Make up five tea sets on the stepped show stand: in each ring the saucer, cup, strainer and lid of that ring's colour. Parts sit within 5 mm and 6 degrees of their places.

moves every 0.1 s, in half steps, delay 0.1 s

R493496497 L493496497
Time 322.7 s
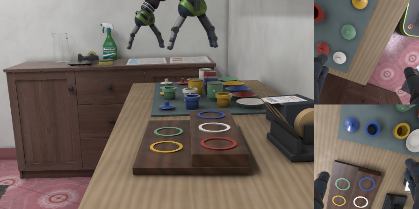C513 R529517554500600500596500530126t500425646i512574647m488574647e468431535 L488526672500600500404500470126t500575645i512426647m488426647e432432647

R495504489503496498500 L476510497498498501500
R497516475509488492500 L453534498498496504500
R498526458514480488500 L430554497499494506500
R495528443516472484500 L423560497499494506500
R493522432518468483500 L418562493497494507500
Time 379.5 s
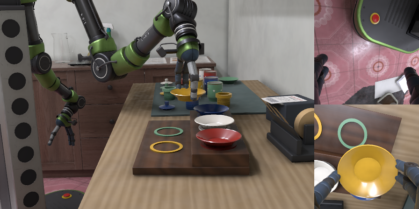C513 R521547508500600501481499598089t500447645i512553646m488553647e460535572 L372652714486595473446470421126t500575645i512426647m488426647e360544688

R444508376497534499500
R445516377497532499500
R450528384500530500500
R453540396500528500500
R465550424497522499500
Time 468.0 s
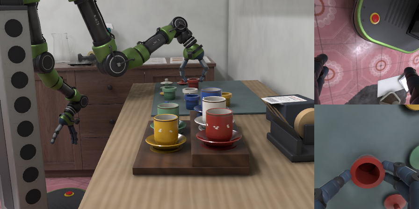C513 R540564661500600500402500521050t500467645i512534646m488534647e456539620 L374652720485595474445470422126t500575645i512426647m488426647e362544694

R497452463502506499500
R498444436502512499500
R496446409500518500500
R495450390498522501500
R494458378498524501500
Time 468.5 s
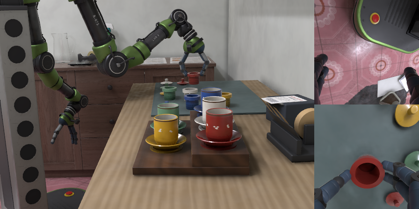C513 R539555652500600501404500527050t500467645i512533646m488534647e456539618 L374652720485595474445470422126t500575645i512426647m488426647e362544694

R494466374498524501500
R494472371500524500500
R494474371499524498500
R493474369497524499500
R493476369498526501500
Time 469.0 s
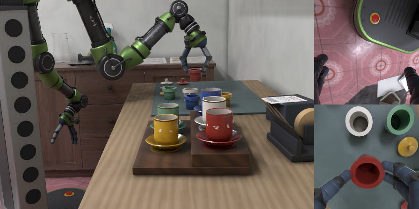C513 R539547624500600501410500544050t500467645i512533646m488534647e455540610 L374652719485595474445470422126t500575645i512426647m488426647e362544694

R494476371498526501500
R494476371498526501500
R494476371497524499500
R495476368497524499500
R495474368500524500500
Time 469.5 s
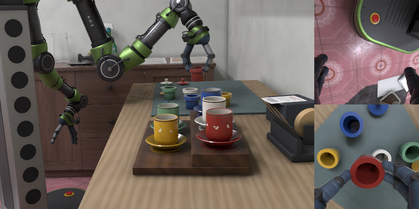C513 R538543598500600501419499559050t500467645i512533646m488534647e457540603 L374652719485595474445470422126t500575645i512426647m488426647e362544694

R494474371500524500500
R494476371498524501500
R494476371497526499500
R494476371497526499500
R494474371499526498500
